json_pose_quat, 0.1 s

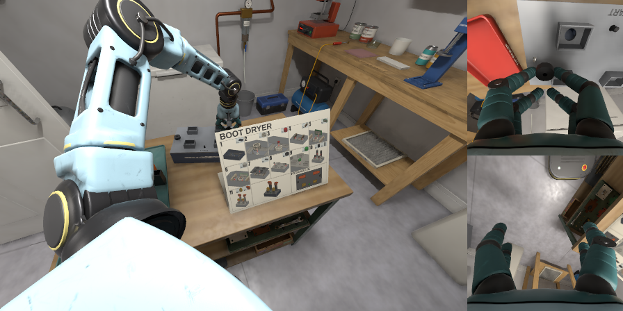R 382 -260 314, 0 0 -100, 0 100 0, 112, tips 19 -66 131, 19 66 131, -19 66 131, -19 -66 131. L 531 464 140, 17 19 -97, -71 70 1, 22, tips 19 19 131, 19 -20 131, -19 -10 128, -19 11 128. Base. Head 42 48. Camera 112 53 602, 49 45 -75, 67 -74 0
{"right": {"position": [0.382, -0.260, 0.314], "rotation": [0.000, 0.001, 1.000, 0.001], "gripper": 0.112, "thumb": [0.019, -0.066, 0.131], "index": [0.019, 0.066, 0.131], "middle": [-0.019, 0.066, 0.131], "ring": [-0.019, -0.066, 0.131]}, "left": {"position": [0.531, 0.464, 0.140], "rotation": [0.117, -0.381, 0.916, 0.053], "gripper": 0.022, "thumb": [0.019, 0.019, 0.131], "index": [0.019, -0.020, 0.131], "middle": [-0.019, -0.010, 0.128], "ring": [-0.019, 0.011, 0.128]}, "base": [0.000, 0.000, 0.000], "head": [0.734, 0.839]}

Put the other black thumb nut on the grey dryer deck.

{"right": {"rotation": [-0.001, 0.001, 1.000, 0.001]}, "left": {"position": [0.547, 0.456, 0.119], "rotation": [0.118, -0.442, 0.887, 0.058], "gripper": 0.008, "thumb": [0.019, 0.013, 0.129], "index": [0.019, -0.010, 0.128], "middle": [-0.019, -0.010, 0.129]}}
